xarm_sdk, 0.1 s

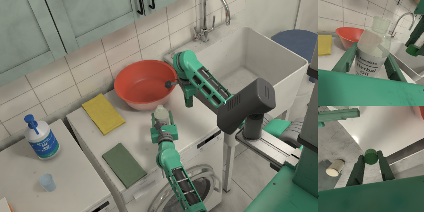R 660 -225 174, 0 -1 -100, 89 -46 0, 34. L 722 -111 154, 79 -62 0, -62 -79 0, 66. Base. Camera -84 491 1285, 55 -41 -73, -69 -71 -12
right.set_servo_cartesian([660.4, -225.0, 173.5, 179.7, 0.2, 62.3])
right.set_gripper_position(275)
left.set_servo_cartesian([721.5, -111.3, 153.5, 171.9, -89.9, -30.1])
left.set_gripper_position(536)
base.move(0.0, 0.0, 0.0)

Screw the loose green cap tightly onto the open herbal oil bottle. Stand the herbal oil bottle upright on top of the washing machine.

right.set_servo_cartesian([659.9, -220.0, 192.5, 179.7, 0.2, 72.3])
right.set_gripper_position(170)
left.set_servo_cartesian([708.1, -122.0, 154.5, -2.3, -89.9, 144.1])
left.set_gripper_position(288)
